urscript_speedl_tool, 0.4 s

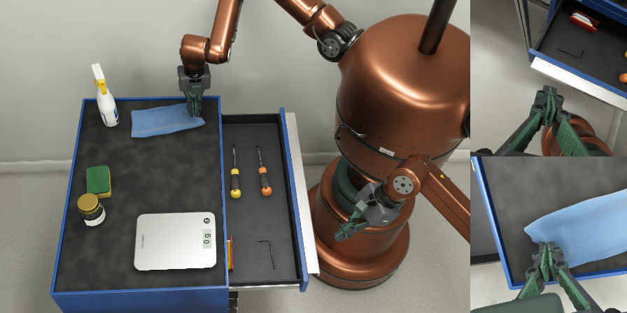R -106 1246 1083, -5 100 -1, -98 -5 -19, 3. L 314 1206 617, -42 90 -10, -23 0 97, 0. Camera 1369, 2 81 59, 100 -2 0

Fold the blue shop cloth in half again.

speedl(in_tool([0.001, 0.084, -0.105, 0.01, 0.00, 0.00]), a=5) # right
rq_move(255) # right
speedl(in_tool([0.000, 0.000, 0.000, 0.00, 0.00, 0.00]), a=5) # left
rq_move(255) # left
